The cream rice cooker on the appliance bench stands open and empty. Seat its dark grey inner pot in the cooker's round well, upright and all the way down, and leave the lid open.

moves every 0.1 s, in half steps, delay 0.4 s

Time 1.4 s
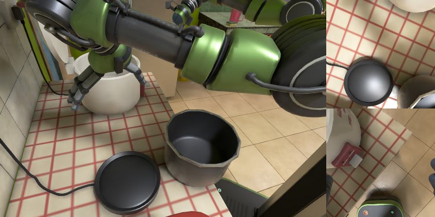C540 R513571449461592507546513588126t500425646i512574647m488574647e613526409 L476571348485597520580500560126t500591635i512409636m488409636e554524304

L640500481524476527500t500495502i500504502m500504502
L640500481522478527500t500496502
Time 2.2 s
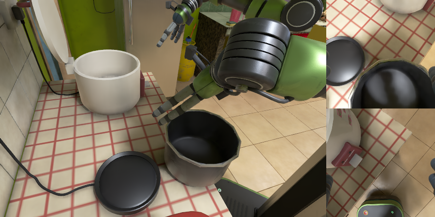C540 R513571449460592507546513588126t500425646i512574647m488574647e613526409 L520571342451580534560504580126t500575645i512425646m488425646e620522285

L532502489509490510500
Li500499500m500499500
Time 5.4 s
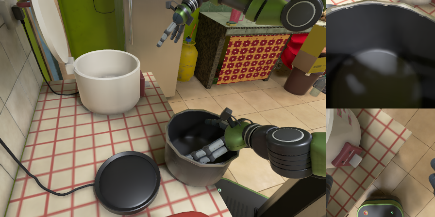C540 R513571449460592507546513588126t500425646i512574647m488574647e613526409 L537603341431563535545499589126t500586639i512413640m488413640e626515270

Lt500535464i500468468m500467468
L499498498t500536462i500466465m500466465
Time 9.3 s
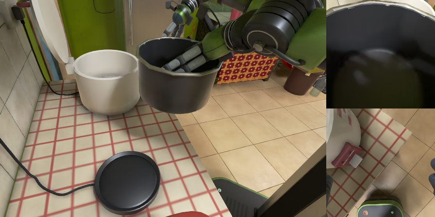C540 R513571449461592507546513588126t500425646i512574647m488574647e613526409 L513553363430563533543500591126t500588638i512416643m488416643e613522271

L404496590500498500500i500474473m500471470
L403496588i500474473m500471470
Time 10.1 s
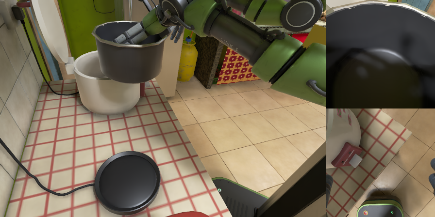C540 R513571449461592507546513588126t500425646i512574647m488574647e613526409 L479553394429563531540501592126t500588638i512416643m488416643e577529301

L437508558i500474473m500471470
L459514540i500474473m500471470
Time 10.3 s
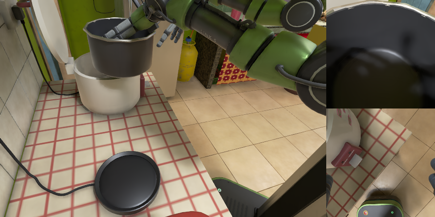C540 R513571449461592507546513588126t500425646i512574647m488574647e613526409 L470553402429563531539500592126t500588638i512416643m488416643e569528309

L477516523i500474473m500471470
Li500474473m500471470
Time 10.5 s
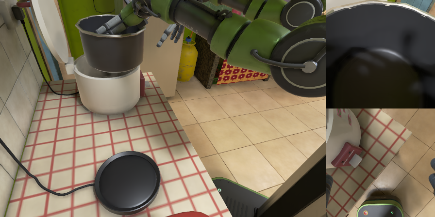C540 R513571449461592507546513588126t500425646i512574647m488574647e613526409 L462553409429563530539500592126t500588638i512416643m488416643e561525316

L498502501i500474473m500471470
L501498498501498502500i500474473m500471470
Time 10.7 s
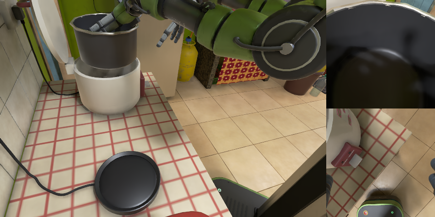C540 R513571449461592507546513588126t500425646i512574647m488574647e613526409 L457554415428563530538500592126t500588638i512416643m488416643e555521322

Li500474473m500471470
L501498498i500474473m500471470
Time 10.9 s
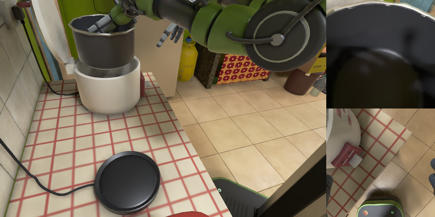C540 R513571449461592507546513588126t500425646i512574647m488574647e613526409 L455556417428563530538500592126t500588638i512416643m488416643e552519325

Li500474473m500471470
Li500474473m500471470
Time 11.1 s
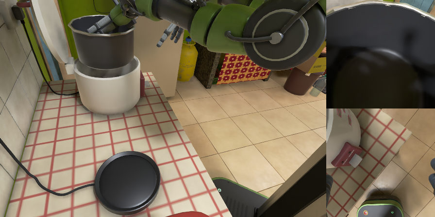C540 R513571449460592507546513588126t500425646i512574647m488574647e613526409 L455556417428563530538500592126t500588638i512416643m488416643e552519325

Li500474473m500471470
Li500474473m500471470
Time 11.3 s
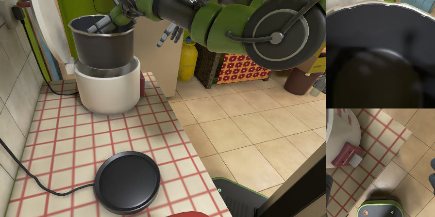C540 R513571449460592507546513588126t500425646i512574647m488574647e613526409 L454556417428563529538500593126t500588638i512416643m488416643e552519325

Li500474473m500471470
Li500474473m500471470
Li500474473m500471470
Li500474473m500471470
Li500474473m500471470
Li500474473m500471470
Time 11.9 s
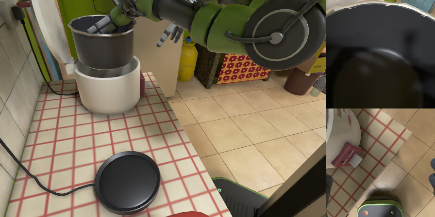C540 R513571449461592507546513588126t500425646i512574647m488574647e613526409 L454556417428563529538500593126t500588638i512416643m488416643e552519325

L501500498i500474473m500471470
L501510496i500474473m500471470
L501526496i500474473m500471470
L500544494i500474473m500471470
L501558496i500474473m500471470
L501570496i500474473m500471470
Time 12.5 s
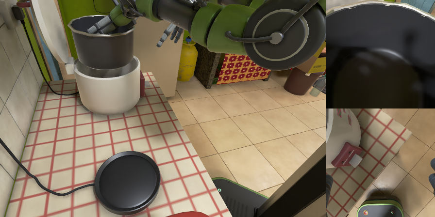C540 R513571449460592507546513588126t500425646i512574647m488574647e613526409 L454556417428563529538500593126t500588638i512416643m488416643e552519325

L501576498i500474473m500471470
L503580495i500474473m500471470
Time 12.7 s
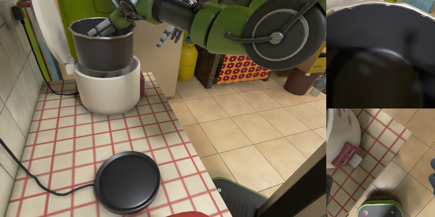C540 R513571449460592507546513588126t500425646i512574647m488574647e613526409 L454559416428563529538500593126t500588638i512416643m488416643e552519325

L503578497i500474473m500471470
L503574497i500474473m500471470
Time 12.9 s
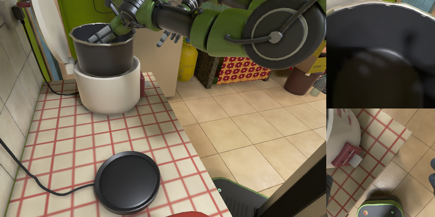C540 R513571449460592507546513588126t500425646i512574647m488574647e613526409 L454565416428563529538500593126t500588638i512416643m488416643e552519325

L503566497i500474473m500471470
L503556497i500474473m500471469
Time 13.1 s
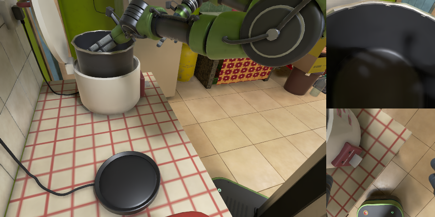C540 R513571449461592507546513588126t500425646i512574647m488574647e613526409 L454572416428563529538500593126t500588638i512416643m488416643e551518326

L503546495i500474473m500471469
L501532498i500474473m500471469
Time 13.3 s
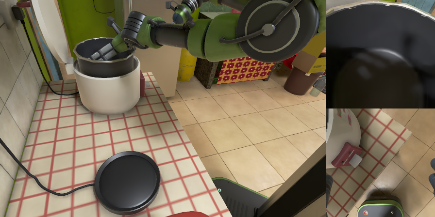C540 R513571449460592507546513588126t500425646i512574647m488574647e613526409 L454579416428563529538500593126t500588638i512416643m488416643e549517327

L501520498i500474473m500471469
L503508497i500474473m500471469
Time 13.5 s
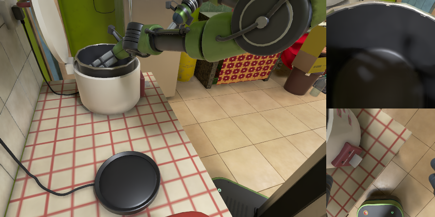C540 R513571449460592507546513588126t500425646i512574647m488574647e613526409 L454585416428563529538500593126t500588638i512416643m488416643e547515329

L505504497i500474473m500471470
Li500474473m500471470
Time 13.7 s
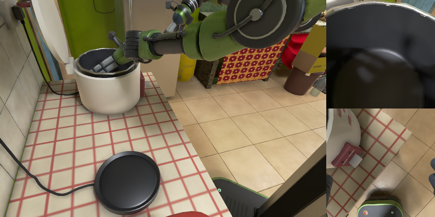C540 R513571449461592507546513588126t500425646i512574647m488574647e613526409 L454589416428563529538500593126t500588638i512416643m488416643e545514331

Li500474473m500471470
Li500474473m500471470
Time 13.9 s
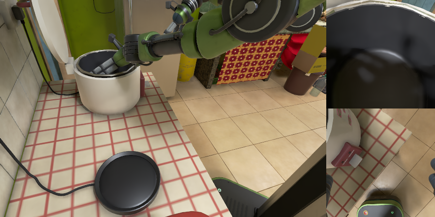C540 R513571449460592507546513588126t500425646i512574647m488574647e613526409 L453590416427562529537500593126t500588638i512416643m488416643e543512333

Li500474473m500471470
Li500474473m500471470
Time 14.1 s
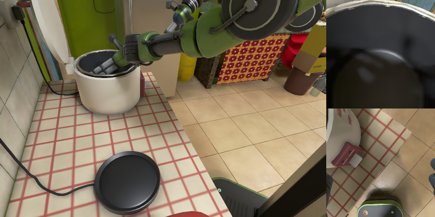C540 R513570449460592507546513588126t500425646i512574647m488574647e613526409 L454590416427562529537500593126t500588638i512416643m488416643e543511333

Lt500507495i500504498m500504498
L505502495t500493504i500509502m500509502
L505500497t500490506i500510503m500510503
L503494497i500505503m500504503
L503488497t500490505
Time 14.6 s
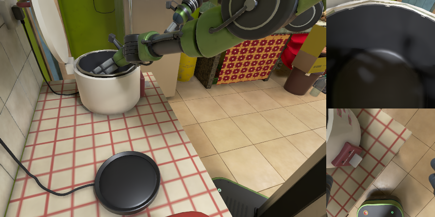C540 R513571449460592507546513588126t500425646i512574647m488574647e613526409 L453590416427562529537500593126t500588638i512416643m488416643e542511333

L505480497t500495502i500504502m500504502
L503466497t500486505i500512504m500513504
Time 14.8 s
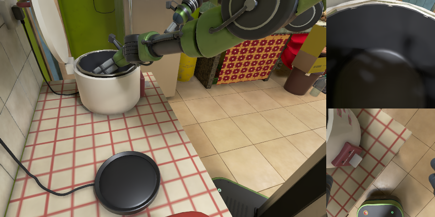C540 R513571449460592507546513588126t500425646i512574647m488574647e613526409 L454591416428563529537501593126t500591636i512420643m488420643e543511333

L503450497t500499500i500501500m500502501
L503432497t500490503i500507502m500507502
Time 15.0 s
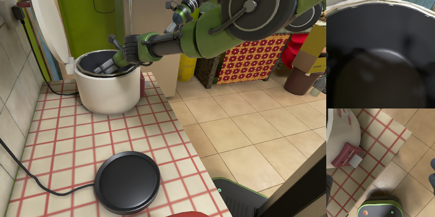C540 R513571449461592507546513588126t500425646i512574647m488574647e613526409 L454591416428563529537500593126t500581643i512424645m488424645e543512333

L505412495t500504499i500496499m500496499
L511400493i500497499m500497499
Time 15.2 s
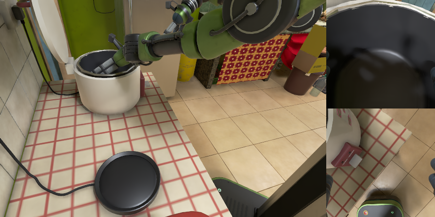C540 R513571449461592507546513588126t500425646i512574647m488574647e613526409 L454590416428563529538500593126t500577645i512425646m488424646e544513332

L528394482500500500500
L551400472
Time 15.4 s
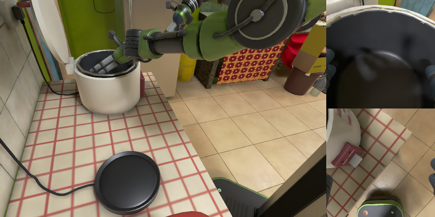C540 R513571449460592507546513588126t500425646i512574647m488574647e613526409 L454586416428563529538500593122t500571647i512431648m488431648e546514330

L576418457
L594440448
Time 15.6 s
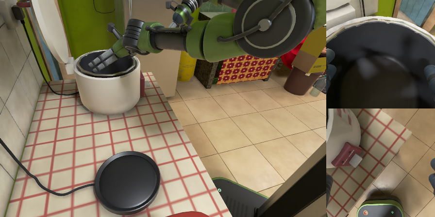C540 R513571449460592507546513588126t500425646i512574647m488574647e613526409 L454579416428563529538500593121t500569647i512431648m488431648e549517328

L603462444
L605476443
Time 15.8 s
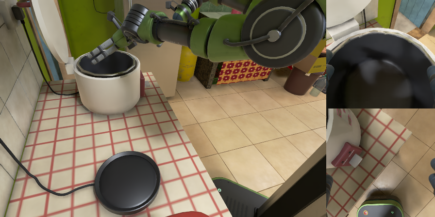C540 R513571449461592507546513588126t500425646i512574647m488574647e613526409 L456571415428563529538500593126t500574646i512428647m488428647e552519325

L596484450
L581488456
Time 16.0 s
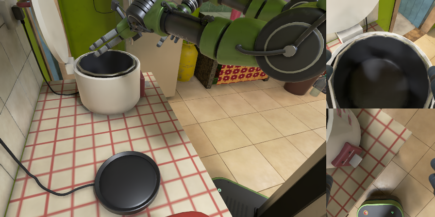C540 R513571449460592507546513588126t500425646i512574647m488574647e613526409 L461563412428563529538500593126t500575646i512427647m488427647e558523320

L560490468
L541494477
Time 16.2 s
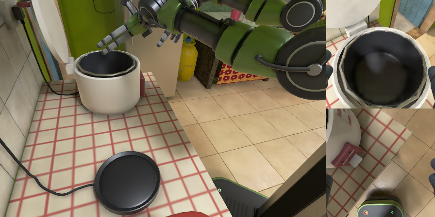C540 R513571449460592507546513588126t500425646i512574647m488574647e613526409 L470559407428563529538500593126t500575646i512427647m488427647e565526314

L524496488
hold
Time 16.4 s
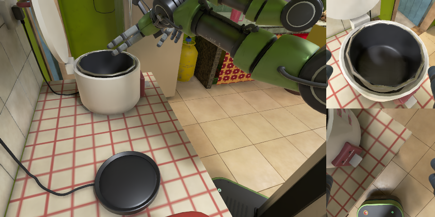C540 R513570449460592507546513588126t500425646i512574647m488574647e613526409 L478557403428563529538500593126t500575646i512427647m488427647e572528308

hold
hold
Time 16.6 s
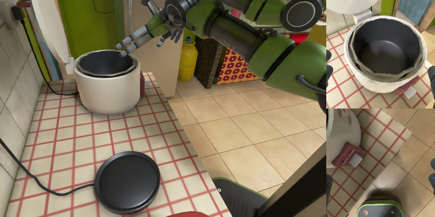C540 R513570449460592507546513588126t500425646i512574647m488574647e613526409 L484556400428563529538500593126t500575646i512427647m488427647e576529304

hold
hold
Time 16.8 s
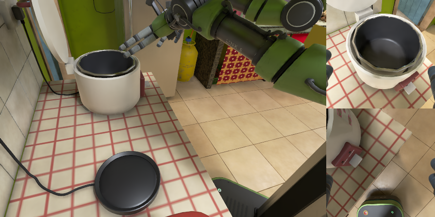C540 R513571449460592507546513588126t500425646i512574647m488574647e613526409 L487556398428563529538500593126t500575646i512427647m488427647e578529302

hold
hold
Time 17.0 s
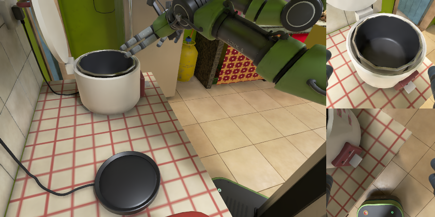C540 R513571449460592507546513588126t500425646i512574647m488574647e613526409 L487556398428563529538500593126t500575646i512427647m488427647e578529302

hold
hold
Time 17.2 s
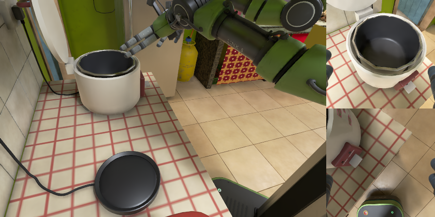C540 R513571449460592507546513588126t500425646i512574647m488574647e613526409 L487556398428563529538500593126t500575646i512427647m488427647e578529302

hold
hold
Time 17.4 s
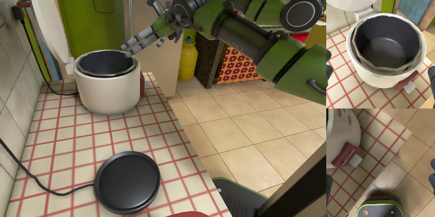C540 R513571449460592507546513588126t500425646i512574647m488574647e613526409 L487556398428563529538500593126t500575646i512427647m488427647e578529302

hold
hold
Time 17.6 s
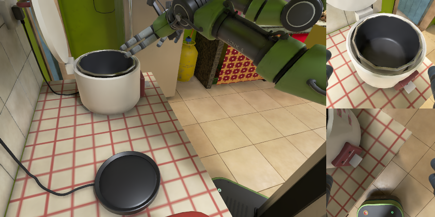C540 R513571449460592507546513588126t500425646i512574647m488574647e613526409 L487556398428563529538500593126t500575646i512427647m488427647e578529302

done
